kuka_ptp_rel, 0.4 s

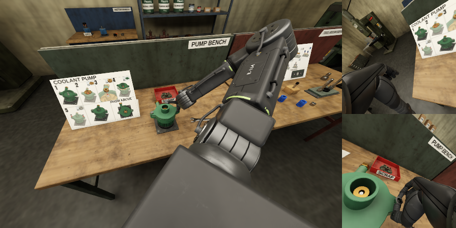R joints 12 114 -53 134 28 -58 136, 337 -488 121, 17 0 -99, 43 -90 8, 6, tips 15 25 91, 15 50 92, 6 38 52, -8 36 47, -18 35 43. L joints 104 37 -91 105 68 -81 69, 559 103 305, 0 0 -100, -100 0 0, 81, tips 13 10 103, 18 -89 104, 3 -90 105, -11 -90 102, -24 -88 86. Torso joints 749. Base. Head -56 48. Camera 98 -66 598, 38 -56 -74, -83 -56 0

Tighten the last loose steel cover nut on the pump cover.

R: PTP_REL {A1 -0.70, A2 -2.50, A3 3.27, A4 -0.32, A5 4.15, A6 -6.61, A7 3.65}
R: GRIP(3.4)
R: SET_thumb({thumb_x -1.1, thumb_y -7.8, thumb_z 2.9})
R: SET_index({index_x -1.7, index_y 6.8, index_z 3.9})
L: PTP_REL {A1 0.11, A2 0.19, A3 0.07, A4 0.29, A5 0.06, A6 -0.09, A7 0.07}
